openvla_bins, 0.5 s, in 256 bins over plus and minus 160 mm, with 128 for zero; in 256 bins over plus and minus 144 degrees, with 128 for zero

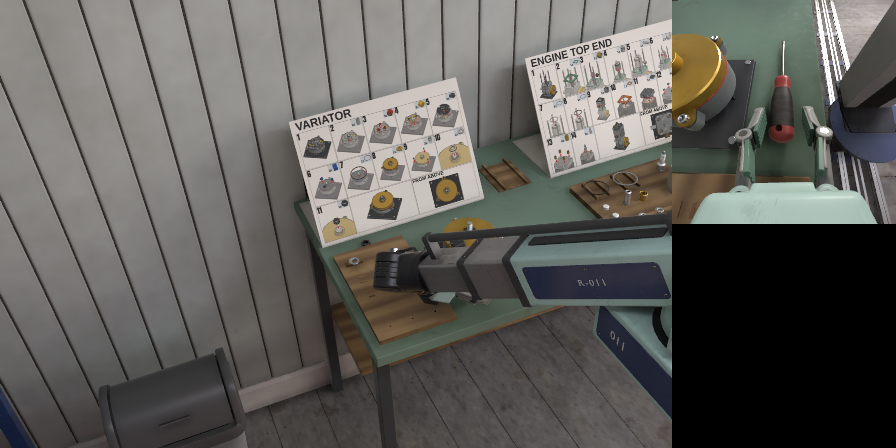R 293 136 1564, 82 19 54, 37 54 -75, 46. Base. Camera 1120, -11 -78 -62

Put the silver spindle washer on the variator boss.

53 103 142 123 119 139 123 128 128 128
